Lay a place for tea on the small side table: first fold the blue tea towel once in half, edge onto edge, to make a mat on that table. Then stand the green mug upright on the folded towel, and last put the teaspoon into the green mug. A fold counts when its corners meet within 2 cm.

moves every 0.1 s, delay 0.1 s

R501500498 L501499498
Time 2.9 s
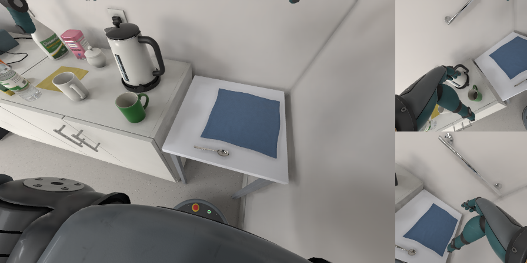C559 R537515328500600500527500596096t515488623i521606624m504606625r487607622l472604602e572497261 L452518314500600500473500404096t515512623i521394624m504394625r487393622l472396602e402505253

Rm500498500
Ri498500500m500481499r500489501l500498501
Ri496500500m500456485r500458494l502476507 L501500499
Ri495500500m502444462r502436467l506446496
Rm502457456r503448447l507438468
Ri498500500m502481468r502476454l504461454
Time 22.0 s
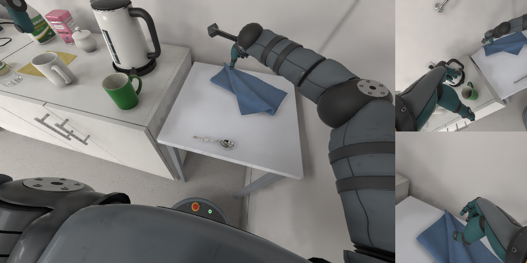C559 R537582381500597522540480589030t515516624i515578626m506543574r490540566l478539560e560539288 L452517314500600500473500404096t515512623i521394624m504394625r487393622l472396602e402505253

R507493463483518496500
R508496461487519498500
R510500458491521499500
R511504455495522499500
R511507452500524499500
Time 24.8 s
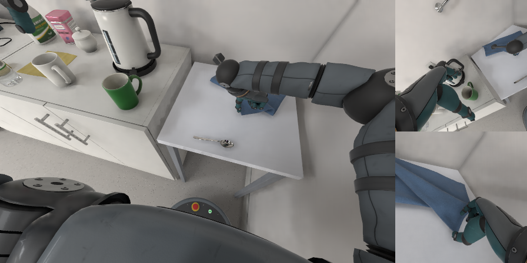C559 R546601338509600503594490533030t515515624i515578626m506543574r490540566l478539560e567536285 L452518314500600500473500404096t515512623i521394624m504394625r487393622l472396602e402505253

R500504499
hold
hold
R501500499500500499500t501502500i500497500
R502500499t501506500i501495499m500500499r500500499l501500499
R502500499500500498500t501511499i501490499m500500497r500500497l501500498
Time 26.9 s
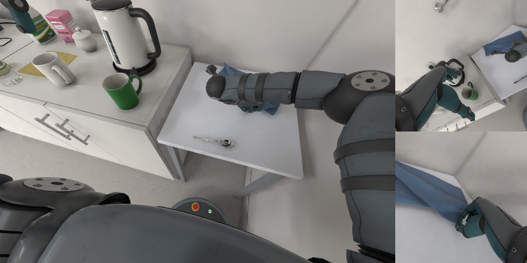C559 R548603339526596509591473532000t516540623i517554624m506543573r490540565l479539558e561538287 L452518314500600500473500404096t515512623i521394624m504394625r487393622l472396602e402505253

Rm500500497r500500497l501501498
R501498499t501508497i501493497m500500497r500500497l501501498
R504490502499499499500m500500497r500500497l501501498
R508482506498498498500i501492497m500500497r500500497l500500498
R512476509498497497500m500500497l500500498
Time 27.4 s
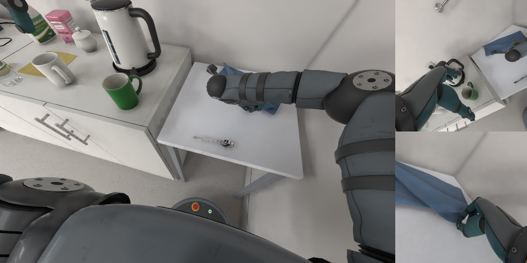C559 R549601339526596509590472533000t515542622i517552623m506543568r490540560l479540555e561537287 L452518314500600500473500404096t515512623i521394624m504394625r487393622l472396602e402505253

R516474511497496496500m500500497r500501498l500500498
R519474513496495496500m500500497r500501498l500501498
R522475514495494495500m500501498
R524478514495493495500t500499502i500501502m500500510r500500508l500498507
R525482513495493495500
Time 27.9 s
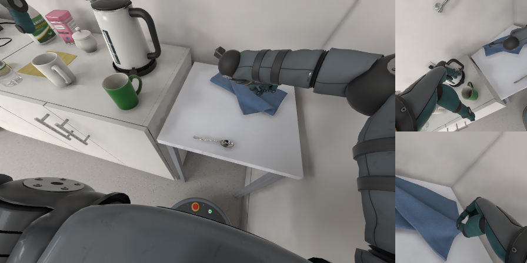C559 R558588346533594504585469542000t515542622i517552624m506544564r490541557l478541552e564530285 L452518314500600500473500404096t515512623i521394624m504394625r487393622l472396602e402505253

R526493512496494495500i500499501
R525504510496495495500
R523512508496495496500t501507498i501492498m500500499r499500500l500501500
R514510504498497497500t501512495i502487495m500500497r500500497l501501498
Rt501514495i502486495r500500497l501501497
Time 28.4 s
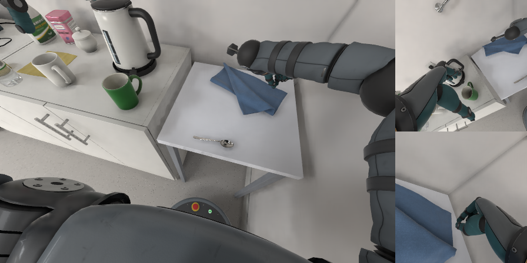C559 R571586353541591499577466555000t515540624i517553626m506544574r490540565l478539559e567530284 L452518314500600500473500404096t515512623i521394624m504394625r487393622l472396602e402505253

R500500499t501505498i501495498m500500497r500500497
Rt501503499i501497499m500500497r500500497l500500498
Ri501497499m500500497l500500498
R495500495501501503500t500499500i500501500m500500499r500500499l500500499
R486500490502504506500t500487500i499514501m500500502r500500502l500500502
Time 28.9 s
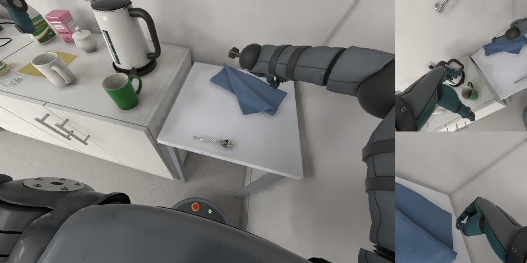C559 R572587353542591500576465555000t515541624i517552626m506544569r490540561l479540555e567530284 L452518314500600500473500404096t515512623i521394624m504394625r487393622l472396602e402505253

R481499487502505508500t500476500i498523501m500500505r500499503l500500503
R480500487502505509500t500476500i498525500m500500505r500499503l500500503
R481500487503505509500m500500502r500500502
R481500487503505509500m500500501r500500502l500500502
R481500487502505508500t500498500
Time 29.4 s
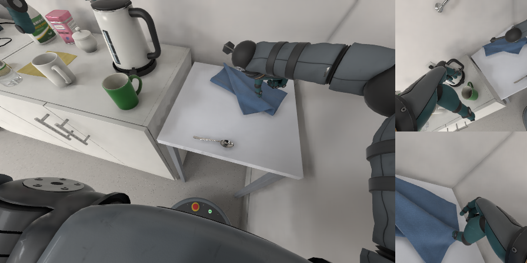C559 R560588346525597501586477546031t515515624i515579626m507544574r490540565l478540558e568529283 L452518314500600500473500404096t515512623i521394624m504394625r487393622l472396602e402505253

R481500487502505508500r500501501
R481501488502505509500t500501500i500499499
R483503488502505508500
R487508490501504506500i500499500
R490513493501502505500l501499500
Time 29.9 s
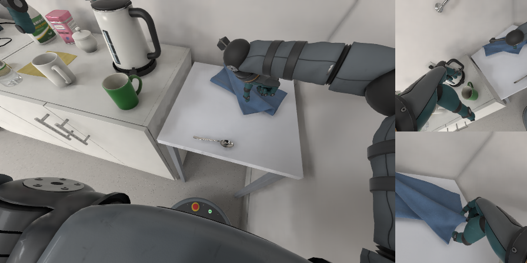C559 R550589341513599503592487537031t515515624i515578625m507544574r490541566l478540560e568529284 L452518314500600500473500404096t515512623i521394624m504394625r487393622l472396602e402505253

R494518495501501503500
R498522497
R500521499
R501518499
R501513499
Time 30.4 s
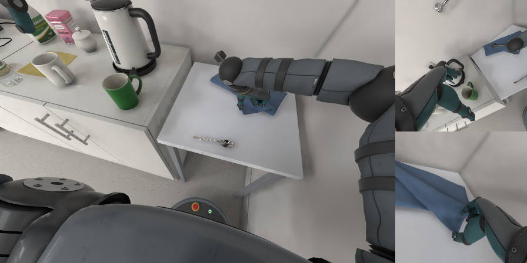C559 R548600340509599504593490536031t515515624i515578626m507544574r490541566l479539560e567535285 L452518314500600500473500404096t515512623i521394624m504394625r487393622l472396602e402505253

R501510499
R500506499
hold
hold
R501502499t500500501i500498500
R502502499500500499500t501502500i501496499
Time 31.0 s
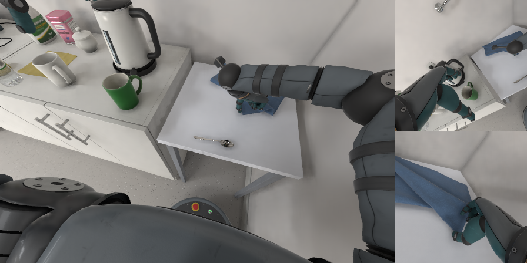C559 R548603340509600504593490536030t514516624i515578626m507544574r490541566l479539560e567536286 L452518314500600500473500404096t515512623i521394624m504394625r487393622l472396602e402505254

Rt501508500i501491499m500500498r500500499l500501498
R502502499500500498500t502515498i502486498m500500497r500500497l500500497
R502502499501500497500t501516498i501487498m500500497
R502502499501500497500t501515498i501489498m500500497r500500497l501500497
R501501499501500497500t500510498i500492498m500500497r500500497
R502500498501500497500t500508499i500494499m500500497l501501498
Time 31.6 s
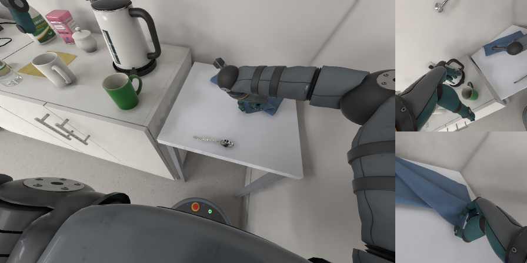C559 R548603340512599505592487536007t516531623i517562623m507544571r490540563l479539557e566537286 L452518314500600500473500404096t515512623i521394624m504394625r487393622l472396602e402505253

R502500498501500497500t500506499i500494499m500500497r500500497l500500498
R501499499502500496500t500505499m500500497l500500498
R500499500502500496500t501505499i501495499m500500497r499500497l500500498
R500500499502500495500i501496499m500500497l500501498
R501500499502500494500t500504499i500495499r500501498
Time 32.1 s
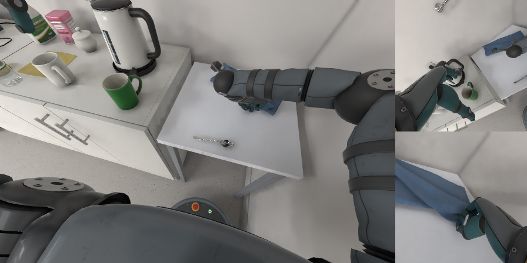C559 R549603340519598507591480535000t516540621i517554622m507544566r490540559l479540553e564537286 L452518314500600500473500404096t515512623i521394624m504394625r487393622l472396602e402505253

R501500499502500495500t500504499m500501498l500501499
R501500499502500497500i500496499l500501499
R502501499t501505499i501495499r499501499
Rl500501499
Rt501506499m500501500r499501499
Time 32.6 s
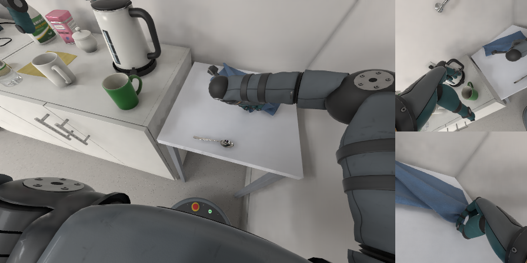C559 R550603340526596510590472535000t516541621i517552622m507544563r490541557l478541551e562538287 L452518314500600500473500404096t515512623i521394624m504394625r487393622l472396602e402505253

Ri501494498r500502499
R501499499
R504491502499499499500t500507498i501493498
R508482506498498498500
R511476508497497497500i501492497
R514474510497496497500t501508497
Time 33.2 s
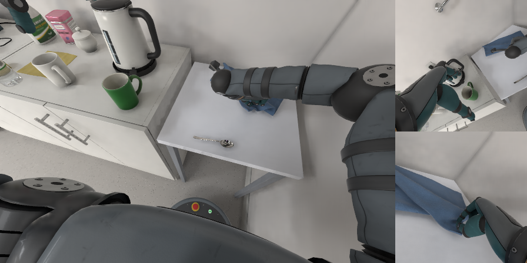C559 R553597343528596508588471538000t516541623i517552623m507545563r490543556l478542551e563534286 L452518314500600500473500404096t515512623i521394624m504394625r487393622l472396602e402505253

R517474512496495496500
R518476513496495495500t499497502i499504502m499498511r500497511l501497509
R512485508t499499502i499502502
R505495502t500500502i500501502r500498509
R501499499500500500500t500504500i500497500
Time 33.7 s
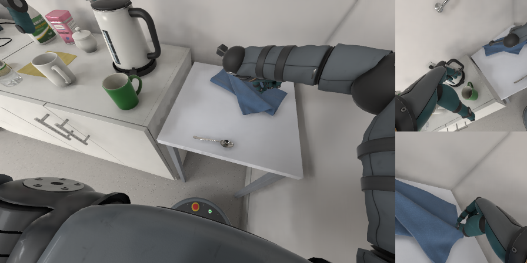C559 R559588348533594505584468545000t515539624i516554625m506543572r490540565l479539558e564529285 L452518314500600500473500404096t515512623i521394624m504394625r487393622l472396602e402505253

Rt500503499
Rt501509497i501491497m500500499r500500498l500501499
Rt501509497i502491497m501500497r500500497l501500497
Rt501504499i501496499
R499500497500501501500t500502499i500498499m500500498
R496501494500503504500t500491501i499508501m500500501r500500501l500500501
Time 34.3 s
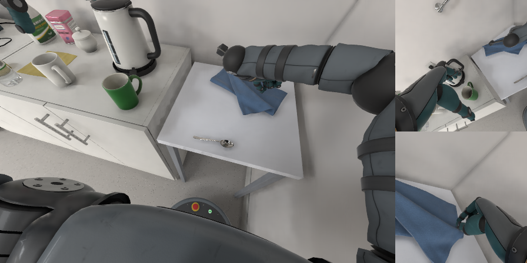C559 R559587348533594505584469545000t515542624i517553626m507543571r490540563l479539557e564529285 L452518314500600500473500404096t515512623i521394624m504394625r487393622l472396602e402505253

R493502492501505505500t500479501i498520501m500500503r500500502
R492502492501506506500t501476501i499525500l500500502
R492502492501505506500t500481499m500500502r500500502
R493502492500505506500t500490499i500509499l500500501
R493502491500506506500l500500501
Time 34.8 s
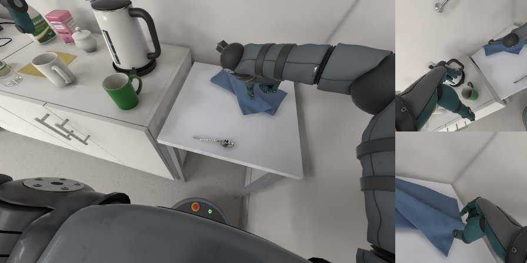C559 R554589344523597503591478536029t515517625i515578626m507543574r490540566l479539559e564529285 L452518314500600500473500404096t515512623i521394624m504394625r487393622l472396602e402505253

R492502491501506506500
R492503492501505506500
R493503492500505506500
R494505492500505505500
R494508493501504504500
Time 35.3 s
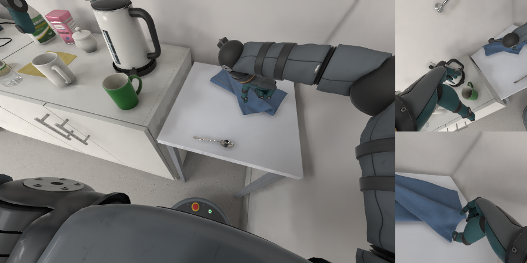C559 R550590340513599502596487526031t515515624i515578626m507543574r490540566l479539560e565530285 L452518314500600500473500404096t515512623i521394624m504394625r487393622l472396602e402505253

R496513495501503503500
R499519497500501502500
R500520499
R500517499
R500513499
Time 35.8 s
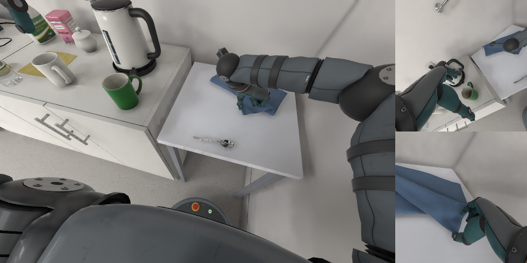C559 R548600339510600502597490523031t515515624i515578626m507543574r490540566l479539560e564536286 L452518314500600500473500404096t515512623i521394624m504394625r487393622l472396602e402505253

R501510499
R501507499t500504500i500498500
Rt500508499i500493499m500500499r500500498l500500499
R502502499500500499500t501512499i501489499m500500497r500500497l501500497
Rt501516498i501486498
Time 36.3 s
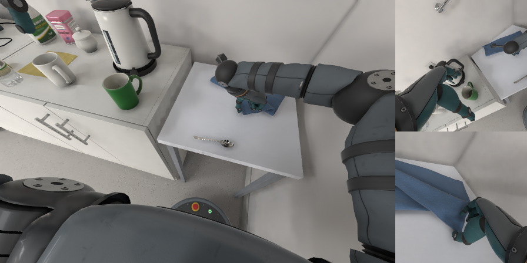C559 R548603339510600503597490523023t515520624i515572625m507543573r490540565l479539559e564537287 L452518314500600500473500404096t515512623i521394624m504394625r487393622l472396602e402505254

R503502499500500498500t501515498i501488498m500500497r500500497l501501497
Rt501511498i501491498m500500497r500500497l501500497
R501500498501500498500t500508499i500494499m500500497
Rt500502500i500498500m500500497r500500497l500500498
R501499499501500498500m500500497l500500498
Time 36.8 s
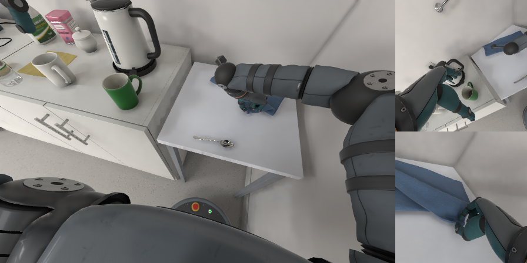C559 R549603339512599503596487523001t516535622i517559623m507543568r490540561l480539555e564538287 L452518314500600500473500404096t515512623i521394624m504394625r487393622l472396602e402505253

Rt500499501i500501501m500500497r500501497
R501499499500500498500t500500501i500500501m500500497l500501499
R501500499500500498500m500501498
R501500499501500498500t500505499i500495499r499502499
R501500499501500497500t500507498i500493498l500501499
